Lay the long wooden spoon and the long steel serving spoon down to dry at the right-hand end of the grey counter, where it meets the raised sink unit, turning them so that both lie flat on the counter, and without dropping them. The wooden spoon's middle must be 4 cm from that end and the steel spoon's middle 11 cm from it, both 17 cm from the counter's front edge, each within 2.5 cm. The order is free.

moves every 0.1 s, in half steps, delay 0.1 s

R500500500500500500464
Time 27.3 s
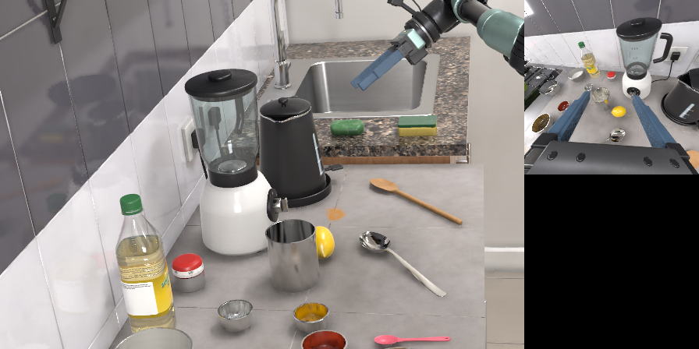C525 R534643657419553477491527596080e605616598

R505514507500502500500
R514534516500504498500
R525552527502512496500
R533564534505524492500
R534570536505530490500
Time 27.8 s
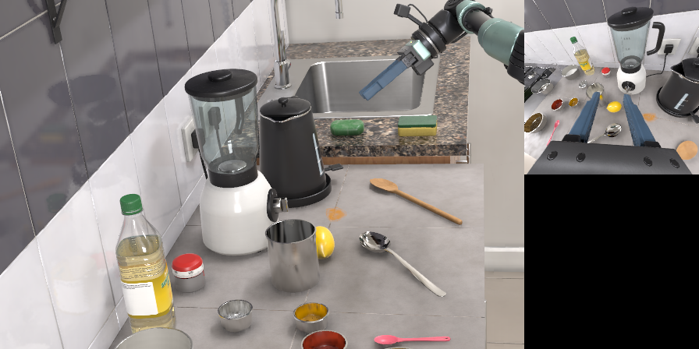C525 R538652661418555483498526597044e604619597

R534566540505532489500
R534566540505534489500
R532564538505534489500
R534564536505534489500
R535564534505534489500
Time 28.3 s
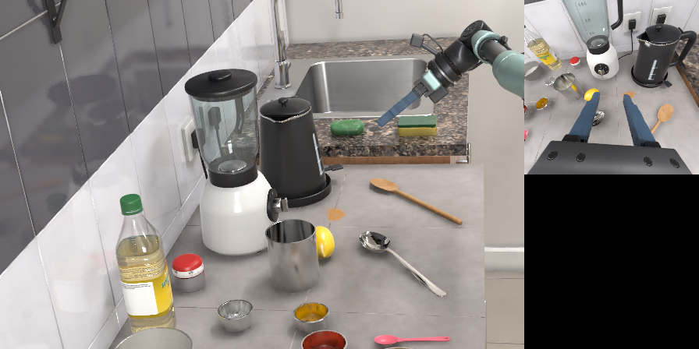C525 R547670672424564511531520593044e607630590

R535564534505532489500
R535566534505532489500
R537566534505534490500
R536566536505534490500
R535566534505534489500
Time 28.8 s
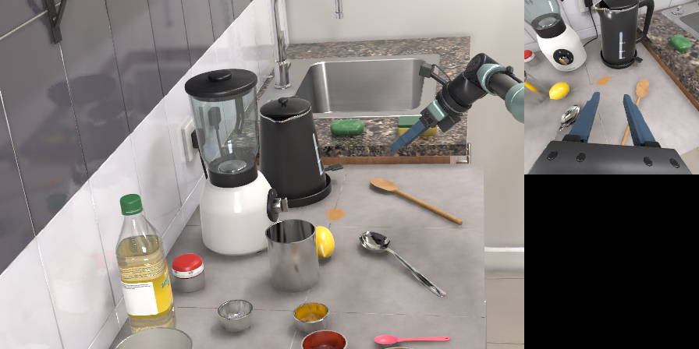C525 R557688681438569537560512579044e613641584

R535566532503532488500
R531568533503532488500
R526572535505532489500
R519566530505524492500
R508554521502512496500
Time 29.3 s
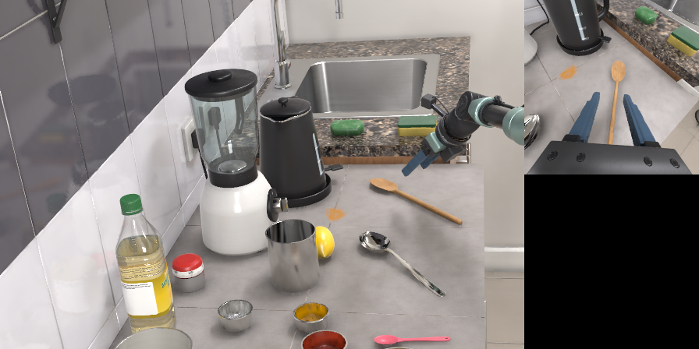C525 R565708691459573556582501558044e614646584

R503536512500504498500
hold
hold
hold
hold
R495518508
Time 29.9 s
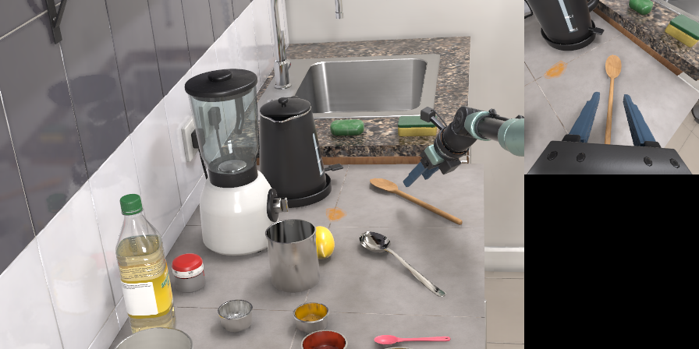C525 R566714693462573557584500555044e612650586

R489538513
R486546517500502500500
R486546517e492538521
R490538515
R497526512
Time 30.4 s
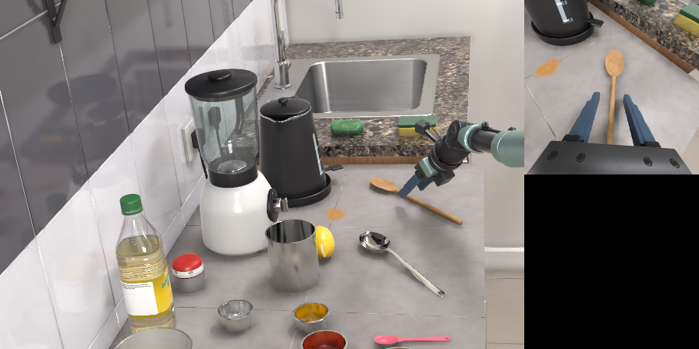C525 R563723696463573558584500554044e610657590

R499512506
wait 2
R500500500500500500460
R500500500500500500460
R500500500500500500460
hold
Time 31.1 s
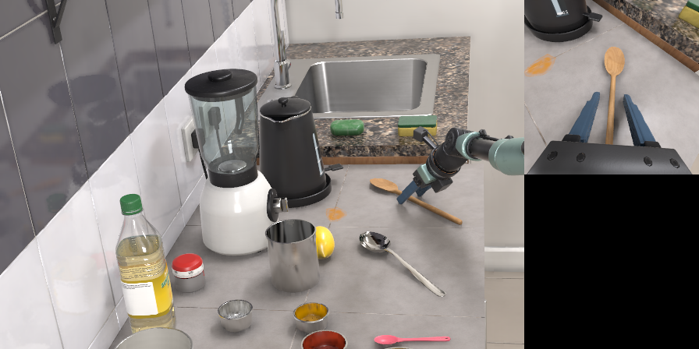C525 R563727698463573558584500554044e609660592

R500500500500500500460
R500500500500500500473
hold
hold
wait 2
R500472498
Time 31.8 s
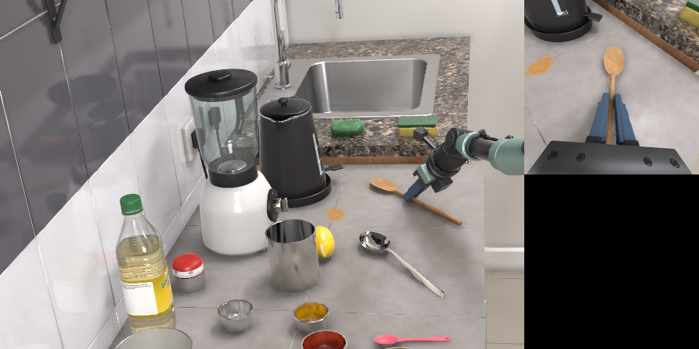C525 R563727698463573558584500554010e609660592

R500444498
R500438500
R502446500
R500466500e498482498
hold
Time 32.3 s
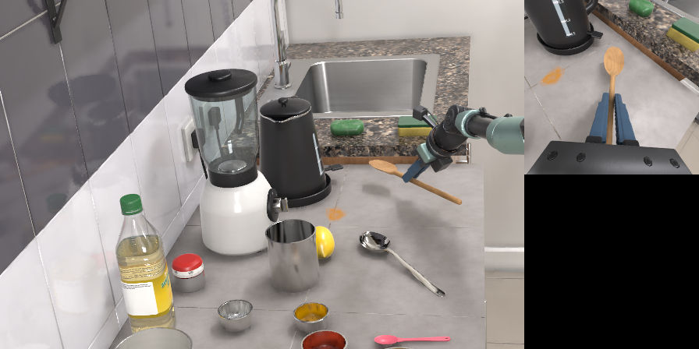C525 R563713698463573557584500554010e608651591

hold
hold
R504500523500492500500
R507502547500484500500
R508502555500476500500
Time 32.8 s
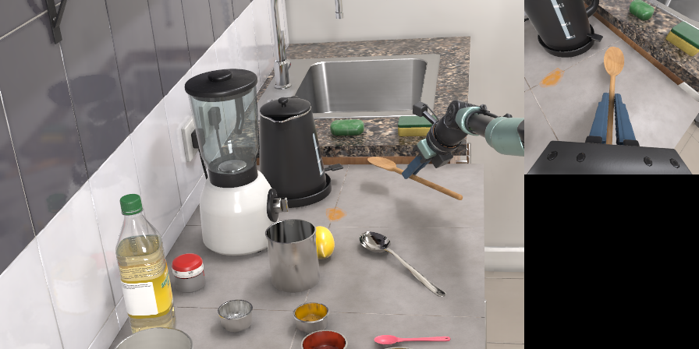C525 R563713701461573556582500558010e607653592

R508502553500468500500
R507500551500464500500
R507502551502464500500
R508504553500464502500
R508502553500464502500
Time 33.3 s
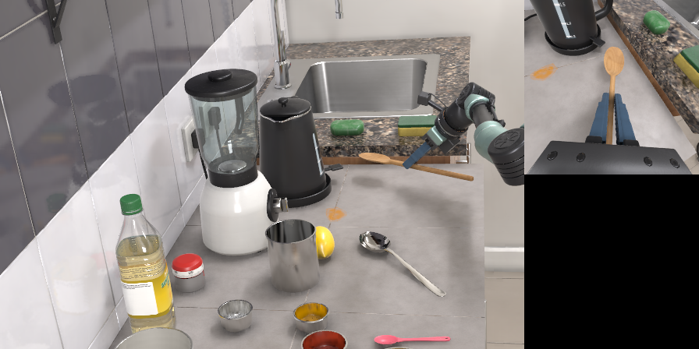C525 R565714716446573541560499580010e599669611

R509504551500464500500
R509508551500464500500
R506518553500468500500
R503530551500472500500
R498540538500484502500
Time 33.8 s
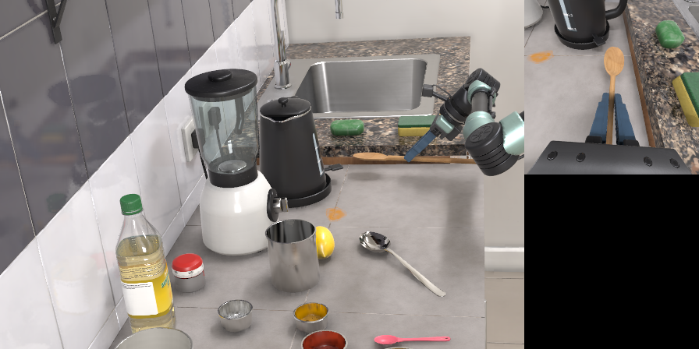C525 R567717731435573521531500595010e595677640

R497544526
R496538514
R497526508
R500514504
hold
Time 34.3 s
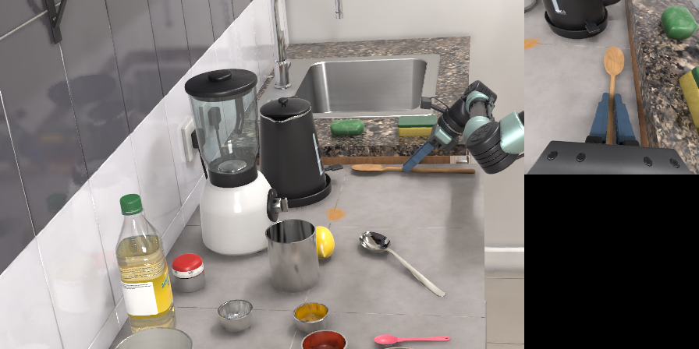C525 R566727736434573518526500596010e598680649

hold
R500502500500500498517
hold
hold
hold
hold
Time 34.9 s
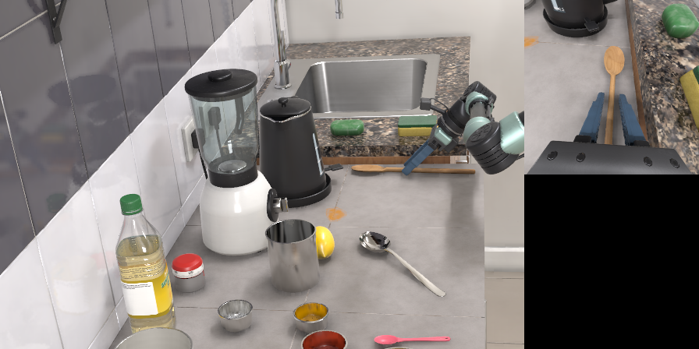C525 R566727736434573518526500596027e598680649

hold
R502474498
R507448495
R505430476500502500500
R501426454500504502500
R493448431500510502500
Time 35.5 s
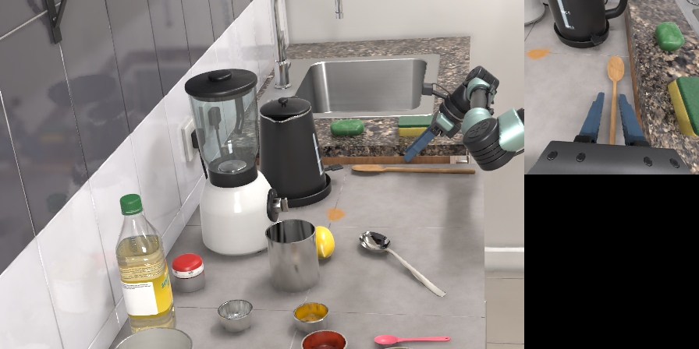C525 R567715732434573519528500596027e596677647

R487478420500516500500
R489494449e496474425
R498500484500504500500e478446478
Re470432501
Re471430507
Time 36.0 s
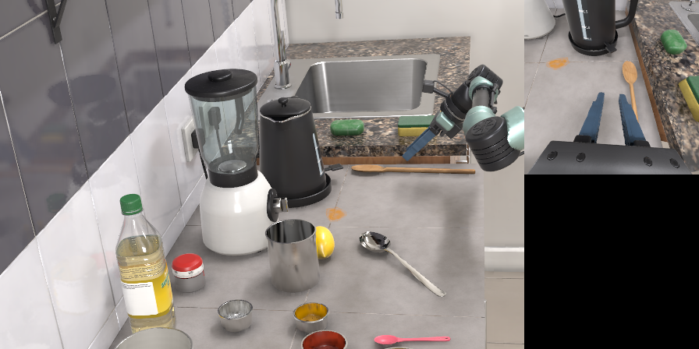C525 R565710720435572525536500593027e593669629

Re475428511
Re479426512
Re484430518
Re487430523
Re491426527
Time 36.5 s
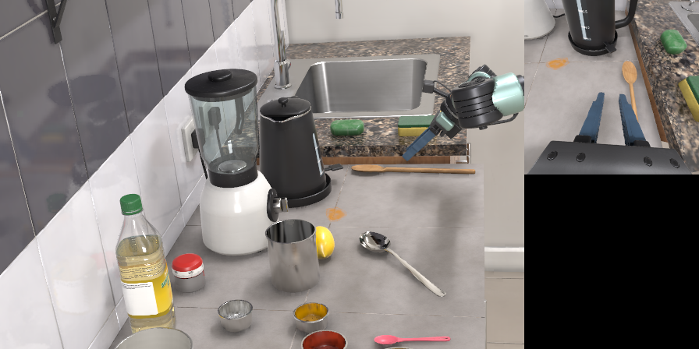C525 R565710720435572525535500593027e587649632

hold
R500500500500500500511e499428530
R495502475502506500500e504418500
R485502436502516500500e514450425
R482502409500522500500
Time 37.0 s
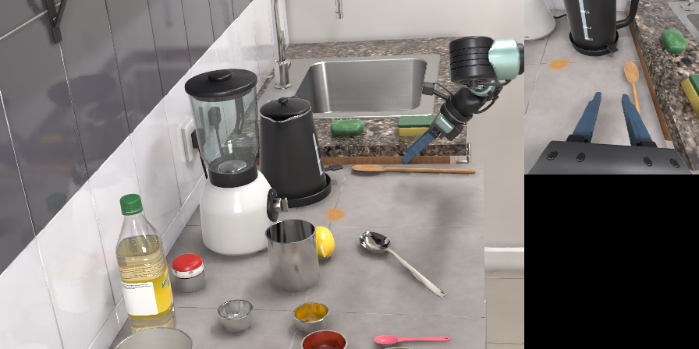C525 R564710716436572528539499592038e586630636

R480500403502524502500
R478502403502524502500
R478504403500524502500
R478504403502524502500
R480504403502524500500
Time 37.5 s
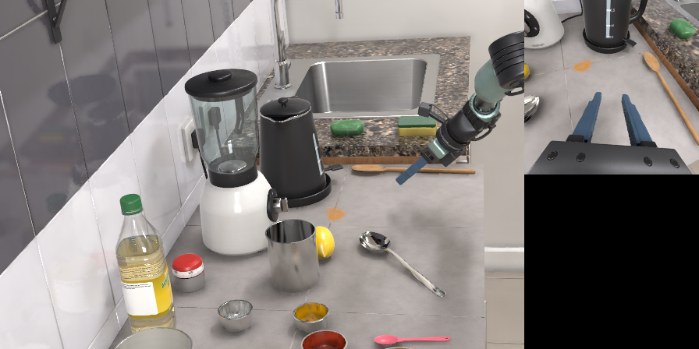C525 R559711689443570542559500581038e598621605

R480504405502524500500
R480504407502524502500
R480502405502524502500
R478504405502524500500
R478504407502524500500
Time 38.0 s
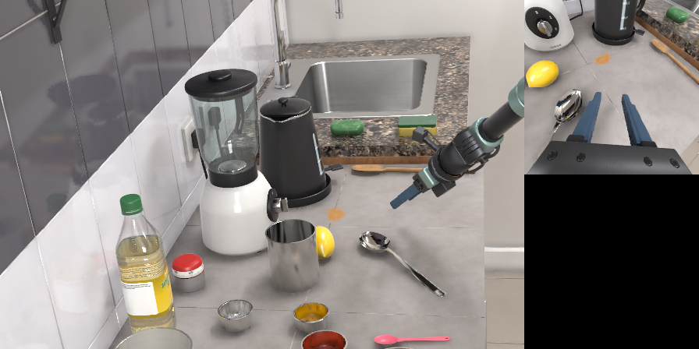C525 R553712662453569555575499566038e617617585

R482502408502524502500
R484502408500522502500
R484506408500518500500
R485506420502512500500e509520491
R487506436502506500500e505516494
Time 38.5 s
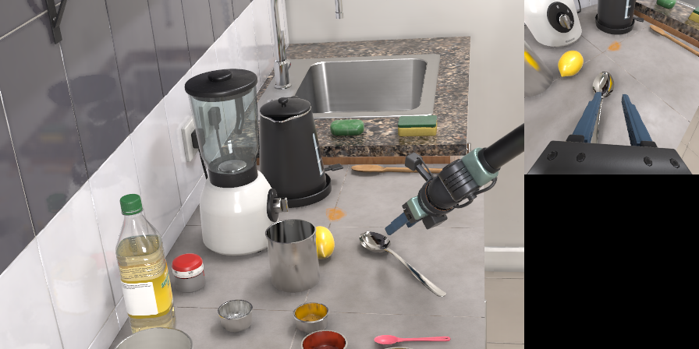C525 R548713636464568564587500550038e627623577

R492504461500502500500
R498502484
hold
hold
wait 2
R495518510500502500500
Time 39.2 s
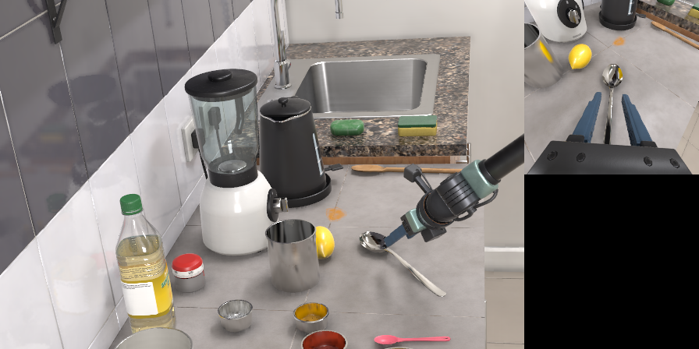C525 R547714628465567565588500548038e627626576

R490536519
R485544523500502500500
R486544519
R490536515
R493524511
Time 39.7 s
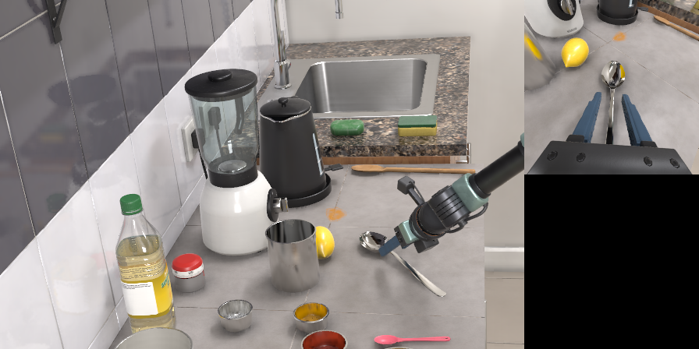C525 R544722633466567566589500547038e623633578

R495512506
hold
hold
R504498502
R506498503500500500462
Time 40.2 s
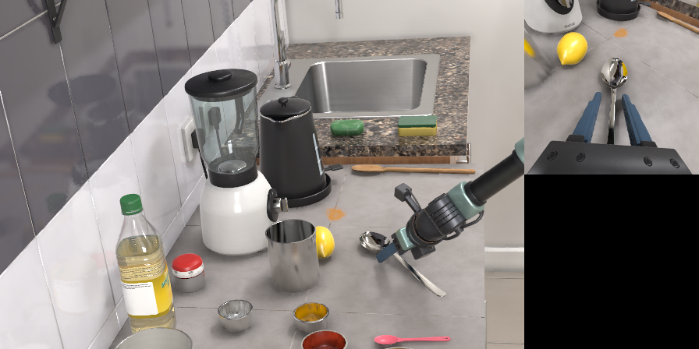C525 R543726634466567565588500547038e621636579

hold
hold
R500500500
hold
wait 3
R502472498
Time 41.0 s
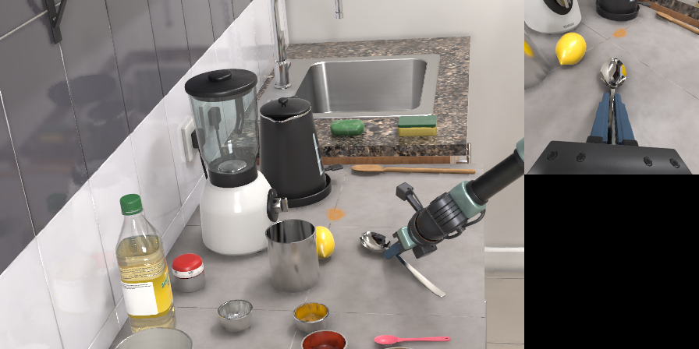C525 R544725634466567565588500547008e621635578

R502444498
R500436498
R500442498
R500464500
hold
